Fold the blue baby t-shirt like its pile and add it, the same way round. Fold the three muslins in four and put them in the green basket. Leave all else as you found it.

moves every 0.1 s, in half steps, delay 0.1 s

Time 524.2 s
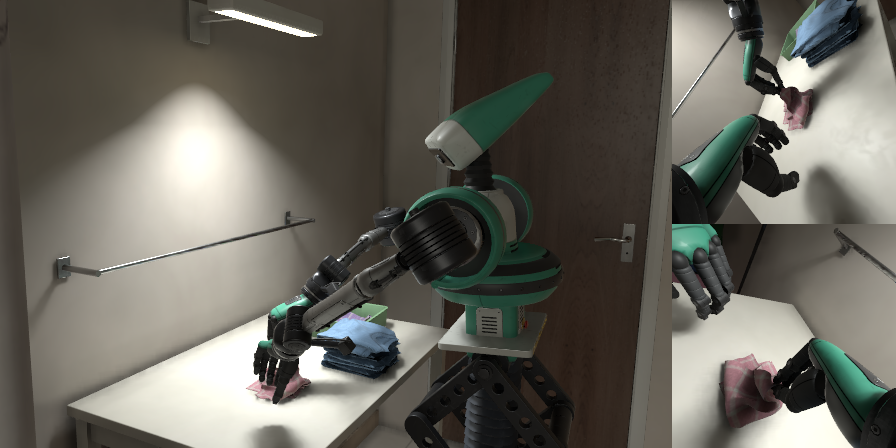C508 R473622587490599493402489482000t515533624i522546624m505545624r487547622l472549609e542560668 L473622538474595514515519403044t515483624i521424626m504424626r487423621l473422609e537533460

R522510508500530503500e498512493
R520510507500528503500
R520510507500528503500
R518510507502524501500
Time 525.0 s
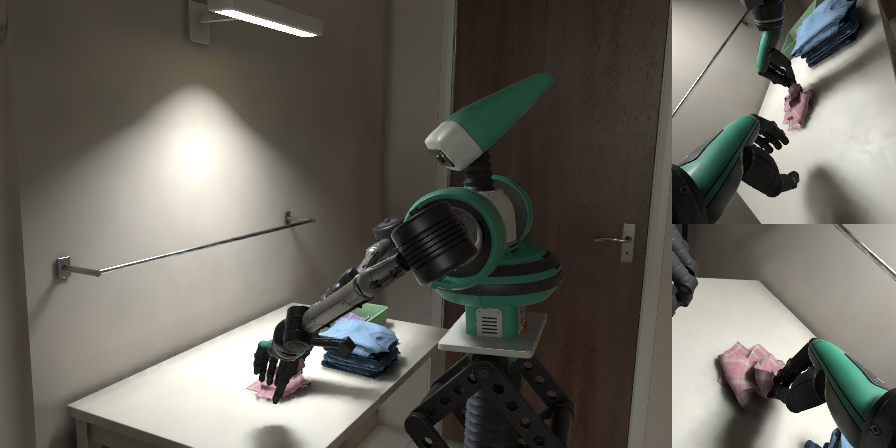C508 R481626590484599498403485521000t515533624i522546624m505545624r487547622l472549609e543568665 L473622538474595514515518403044t515483624i521424626m504424626r487423621l473422609e537533460

R503502503500504500500
hold
R500500500
hold
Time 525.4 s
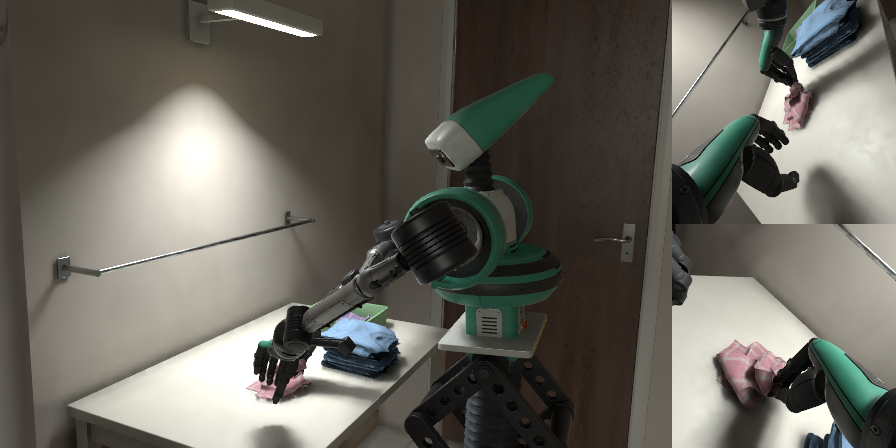C508 R482627590484599498404485524000t515533624i522546624m505545624r487547622l472549609e543568665 L473622538474595514515519403044t515483624i521424626m504424626r487423621l473422609e537533460

hold
L497496503
L488492511502500504500
L474486520505500510500
L462480531510498516500
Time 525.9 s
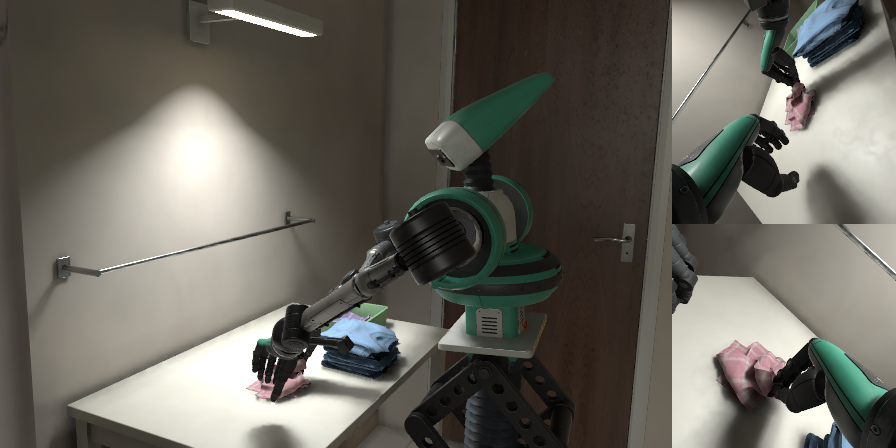C508 R482627590484599498404485524000t515533624i522546624m505545624r487547622l472549609e543568665 L471621541471594516514520403044t515483624i521424626m504424626r487423621l473422609e536534460

L450474539511496520500e478518504
L441466547512494523500e469516508
L433462550512490526500e464520511
L424458553513486527500e461526514
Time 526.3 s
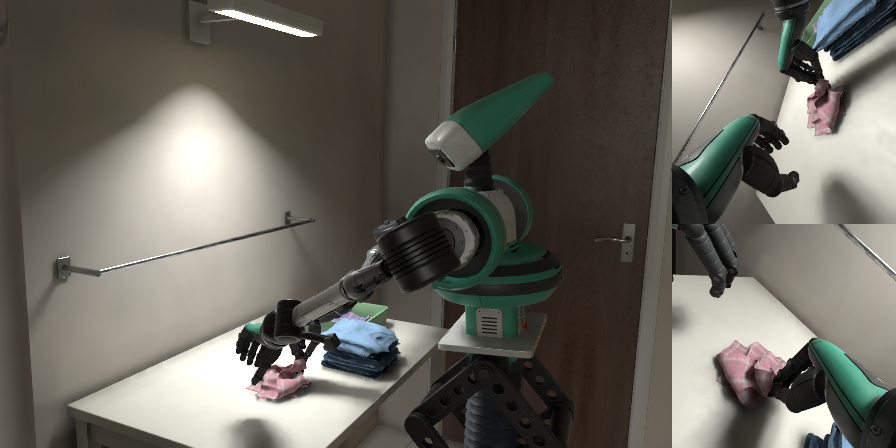C508 R482627590484599499404485524000t515533624i522546624m505545624r487547622l472549609e543568665 L460615549458588521514529405044t515483624i521424626m504424626r487423621l473422609e532536461

L421456551510484528500e460530515
L420456547507480525500
L422464541503474521500
L424468535498470514500
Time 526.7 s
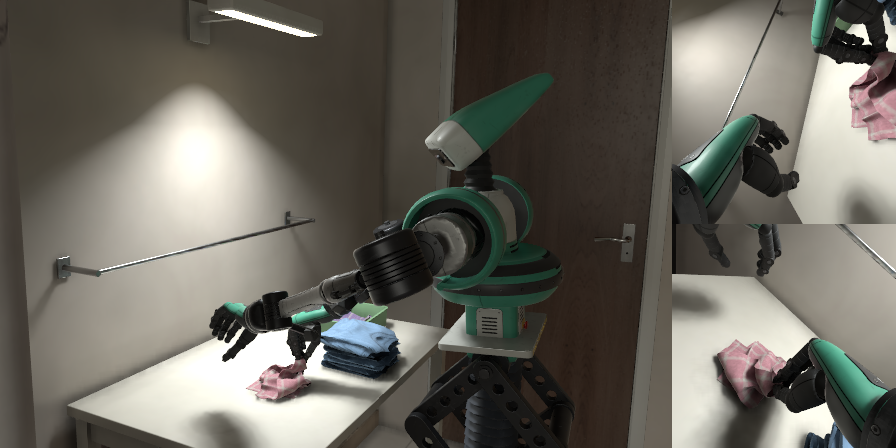C508 R482627590484599498404485524000t515533624i522546624m505545624r487547622l472549609e543568665 L441605559439577519522539411044t515483624i521424626m504424626r487423621l473422609e521545466

L435482528493470505500
L451498523490474496500e464556529
L470512519486478485500e470562532
L489530512481484476500e475562531
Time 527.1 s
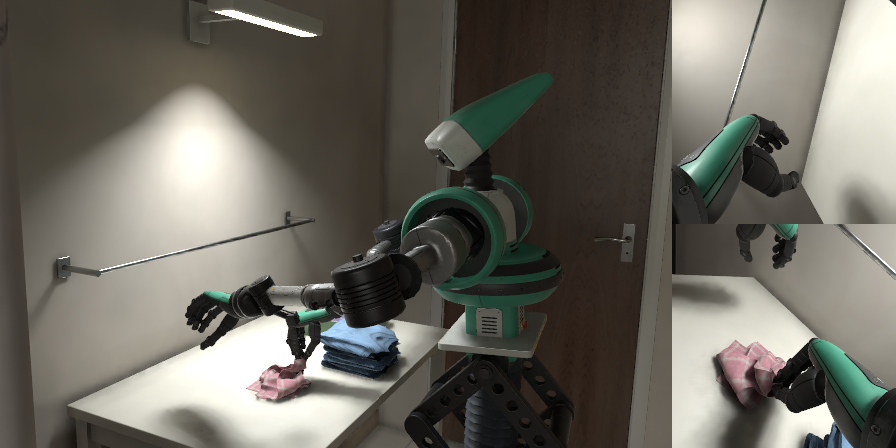C508 R482627590484599499404485524000t515533624i522546624m505545624r487547622l472549609e543568664 L430605564439579501540532414044t515483624i521424626m504424626r487423621l473422609e513556472

L499538502473494474500e480562533
L507546492467504471500e485560532
L519550490468514467500e492560533
L535548493471524464500e498558533
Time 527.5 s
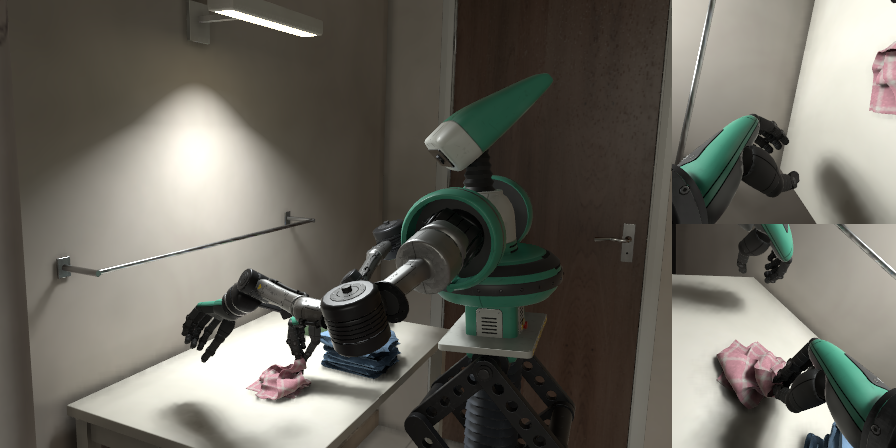C508 R482627590484599498404485524000t515533624i522546624m505545624r487547622l472549609e543568665 L432613563454588485543508410044t515483624i521424626m504424626r487423621l473422609e510566477

L547544498478534462500e502556531
L556538503486540461500e505554531
L559532506496544462500e509552529
L560524507503546466500e512548526
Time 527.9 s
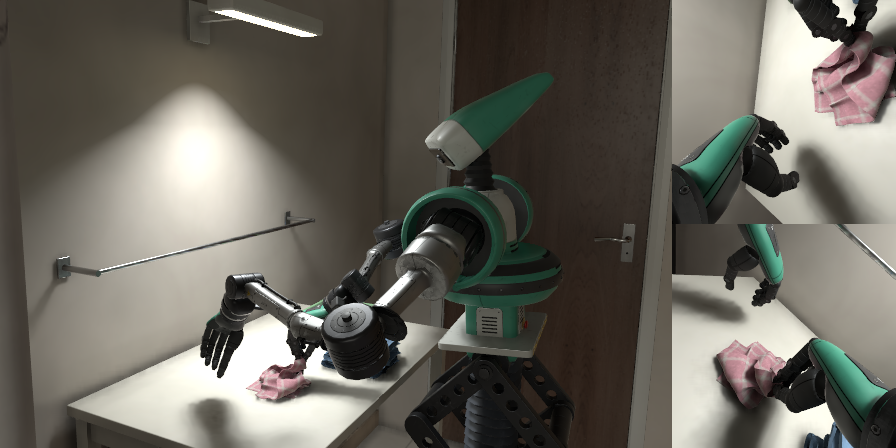C508 R482627590484599498404485524000t515533624i522546624m505545624r487547622l472549609e543568664 L444623563477596483514486402044t515483624i521424626m504424626r487423621l473422609e511580485

L557516507509546471500e513544525
L553510509514544475500e512538523
L547504510517540480500e511532520
L542500507517536483500e511526518
